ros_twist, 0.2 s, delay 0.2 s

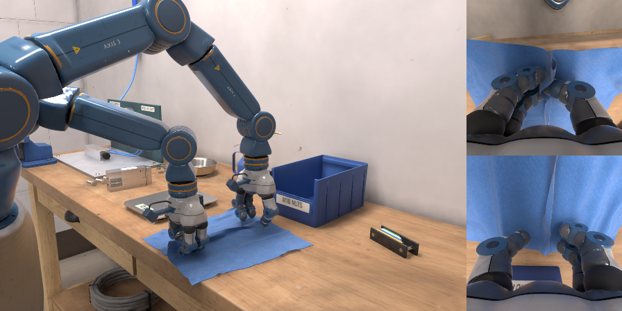R 397 -560 35, -1 -1 -100, 74 68 -1, 38, tips 0 -31 116, 15 30 117, -15 30 117. L 264 -412 16, 2 -3 -100, 72 69 -1, 0, tips 0 8 110, 16 -8 112, -15 -8 113. Camera -481 -541 385, 97 4 -23, 4 -100 0

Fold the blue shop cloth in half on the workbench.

right_twist: {linear: {x: 0.000, y: -0.003, z: 0.001}, angular: {x: 0.00, y: -0.01, z: -0.03}}
right_gripper: {position: 0.058}
right_thumb: {thumb_x: 0.000, thumb_y: 0.000, thumb_z: 0.000}
right_index: {index_x: 0.000, index_y: 0.000, index_z: 0.000}
right_middle: {middle_x: 0.000, middle_y: 0.000, middle_z: 0.000}
left_twist: {linear: {x: 0.000, y: 0.000, z: 0.000}, angular: {x: 0.00, y: 0.00, z: 0.00}}
left_gripper: {position: 0.000}
left_thumb: {thumb_x: 0.000, thumb_y: 0.000, thumb_z: 0.000}
left_index: {index_x: 0.000, index_y: 0.000, index_z: 0.000}
left_middle: {middle_x: 0.000, middle_y: 0.000, middle_z: 0.000}
